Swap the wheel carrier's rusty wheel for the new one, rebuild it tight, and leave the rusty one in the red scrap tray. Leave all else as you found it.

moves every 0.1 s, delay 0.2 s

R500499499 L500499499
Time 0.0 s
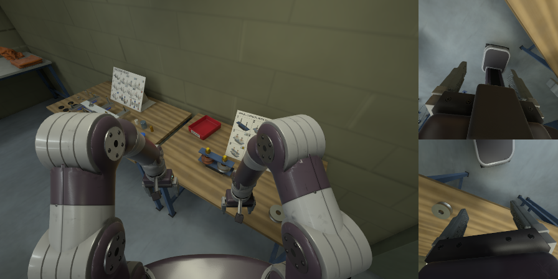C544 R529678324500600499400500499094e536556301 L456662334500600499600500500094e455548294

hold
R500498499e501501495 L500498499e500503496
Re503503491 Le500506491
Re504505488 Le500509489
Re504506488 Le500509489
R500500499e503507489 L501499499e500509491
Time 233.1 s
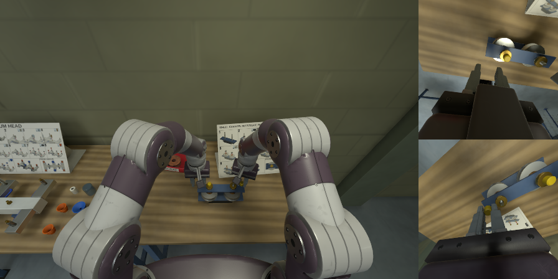C544 R534671352501600499404501528017e539562307 L485666345500600501600500500034e468557299

R498504501500495501500 L459498475
R500501499 L462499477
L471500483
L480500489
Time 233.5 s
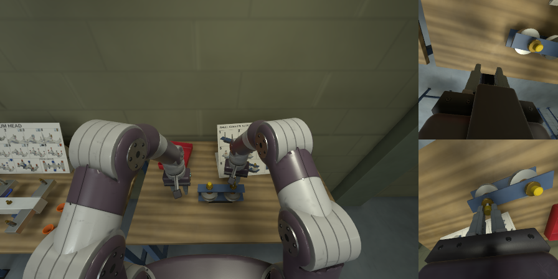C544 R530673355500600500401500517017e538564310 L468665336501600500600499500034e459552293

L489500494
hold
hold
hold
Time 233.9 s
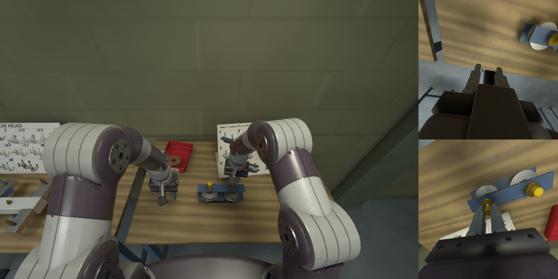C544 R530674355500600500401500517017e538564310 L461666332500600500600500500034e457551291

hold
L500499499500501500500
L501499499
R501499499 L501500499500500500500
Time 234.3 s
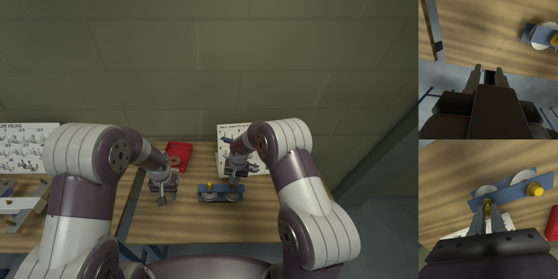C544 R530674355500600500401500517017e538564310 L461666332500600500600500500034e457551291

hold
hold
hold
R500500498 L500499499
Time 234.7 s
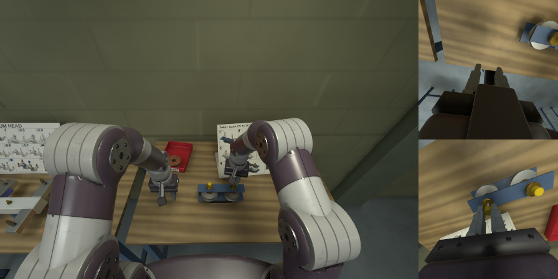C544 R530674355500600500401500517017e538564310 L461666332500600500600500500034e457552291

R500502498
R500504499501500500500
R500505499
R500505499
R500504499
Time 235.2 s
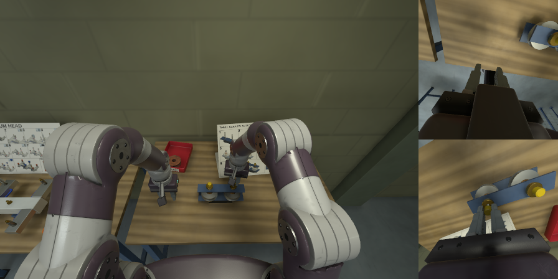C544 R530675354500600500401500517017e538565310 L461666332500600500600500500034e457552291

hold
hold
hold
R500502498
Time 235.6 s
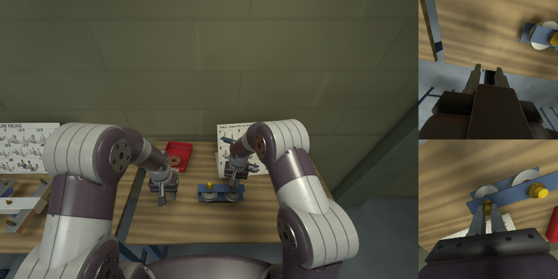C544 R530676354500600500401500517017e538565311 L461666332500600500600500500034e457552291

R500506498
R500508498
R500508498
R500509498
R500508498
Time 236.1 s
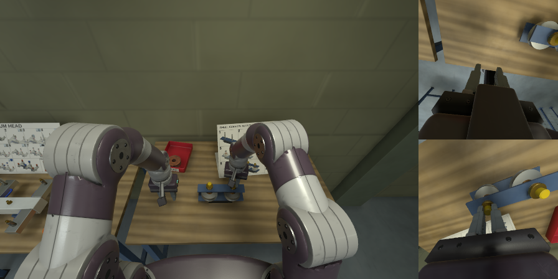C544 R530678355500600501401500517017e538566312 L461666332500600500600500500034e457552292

R500504498
R500501498
R500500498
hold
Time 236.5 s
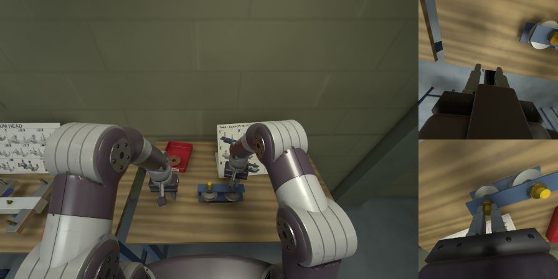C544 R530678355500600501401500517017e538566312 L461666332500600500600500500034e457552292

hold
R500500498500500500517
hold
hold
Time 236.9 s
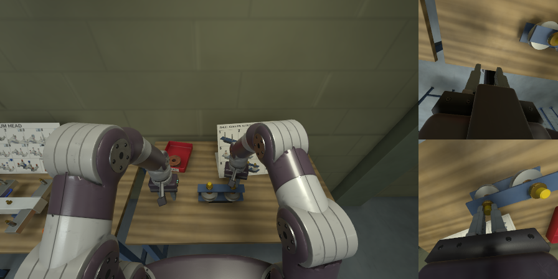C544 R530678355500600501401500517018e538566311 L461666332500600500600500500034e457551291

hold
R500494499
R500485499
R503479497500499500500
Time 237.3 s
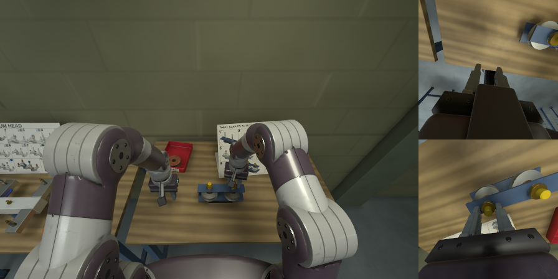C544 R530678354500600500401500517034e538566311 L461666332500600500600500500034e457552291

R508479494500498500500
R518481489500497500500
R530484483500496500500
R538488479500496499500
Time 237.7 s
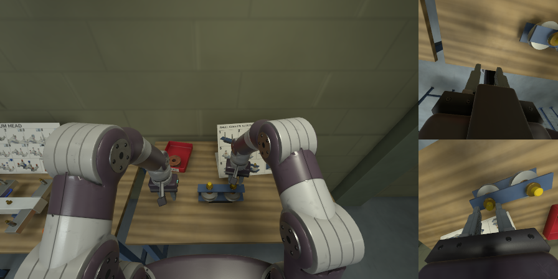C544 R532670353500600500401500515034e541560306 L461666332500600500600500500034e457552291

R542492476499496499500
R544495475499497499500
R544496475500497499500
R542498475500496499500
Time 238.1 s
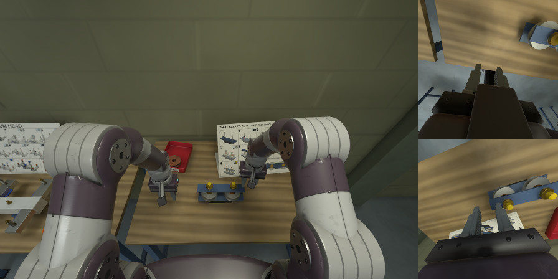C544 R548665344500600500400500509034e549554298 L461666332500600500600500500034e457552291

R540499475499496499500
R534500480499496499500
R524500486499496499500
R514500491
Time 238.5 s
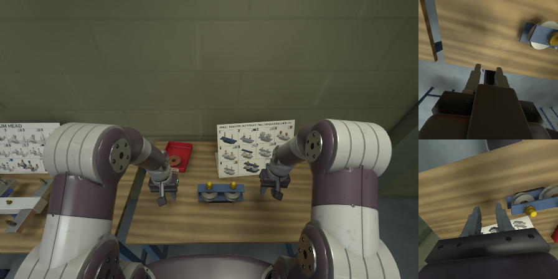C544 R565665335499600501400499504034e556552293 L461666332500600500600500500034e457552292

R506499496500499499500
hold
hold
hold
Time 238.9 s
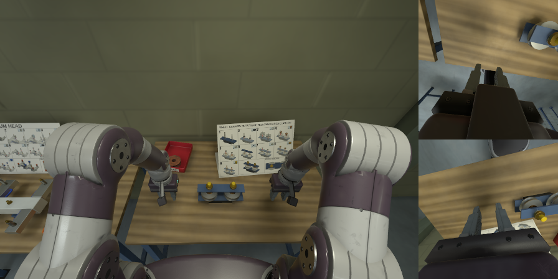C544 R570665332500600500400500500034e558552292 L461666332500600500600500500034e457552291

hold
hold
hold
hold
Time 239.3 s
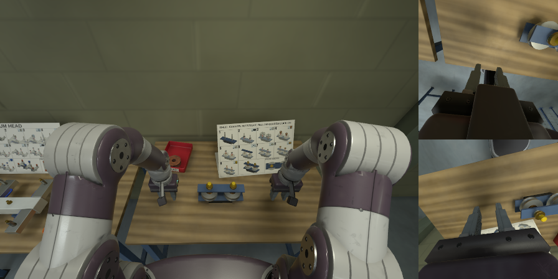C544 R570665332500600500400500500034e558552292 L461666332500600500600500500034e457552291

hold
hold
hold
hold
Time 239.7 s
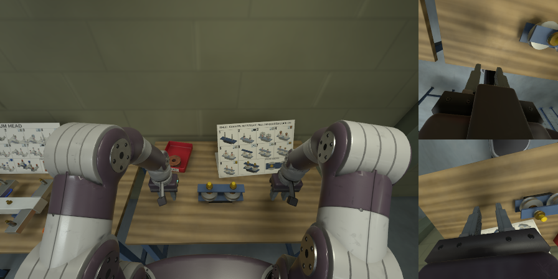C544 R570665332500600500400500500034e558552292 L461666332500600500600500500034e457552291

hold
hold
hold
hold
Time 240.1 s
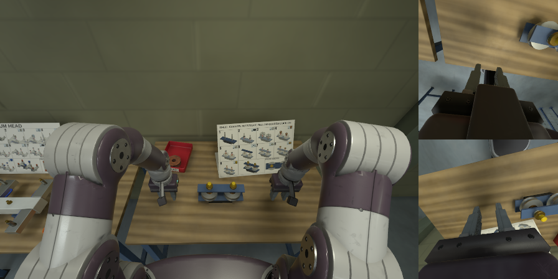C544 R570665332500600500400500500034e558552292 L461666332500600500600500500034e457552291

done
